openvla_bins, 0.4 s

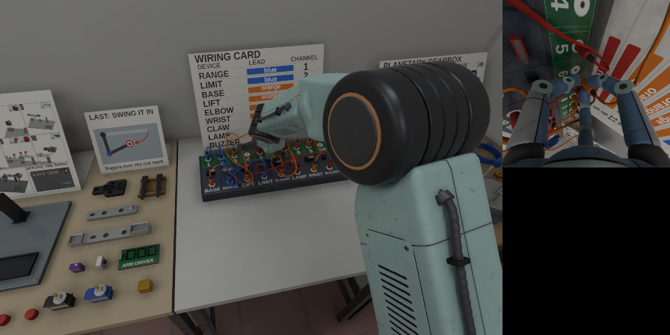R 72 -81 804, 14 7 99, 19 -98 4, 13, tips 0 -18 146, 12 4 145, -12 4 144. Base. Camera 598, 0 -70 -72

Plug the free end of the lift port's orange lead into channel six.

127 132 132 132 127 129 0 128 128 128 128 128 128 128 128 128 128 128 128
